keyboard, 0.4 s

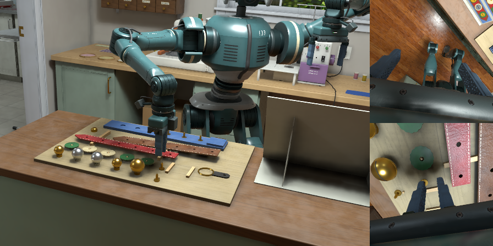R -42 514 1114, 0 100 1, 32 -1 95, 22. L 512 259 1380, 0 100 0, -97 0 -23, 110. Base. Camera 581, 2 35 94, 100 -6 0

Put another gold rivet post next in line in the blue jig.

R> d3 f13 s19
